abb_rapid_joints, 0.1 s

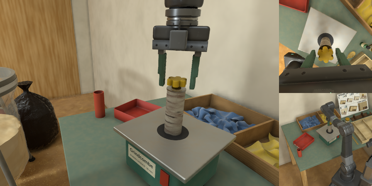R joints 23 20 68 0 91 140, 461 -245 255, 0 0 -100, 28 -96 0, 58. Torso joints 337. Camera 84 -404 377, 77 54 -35, 58 -82 1
MoveAbsJ [23.5,20.3,68.0,0.0,91.5,140.4], vmax, fine, tool0;
g_MoveTo 58.0;
Set_torso [337.4];

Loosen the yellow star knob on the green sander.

MoveAbsJ [23.5,20.2,68.0,0.1,91.6,140.4], vmax, fine, tool0;
g_MoveTo 52.0;
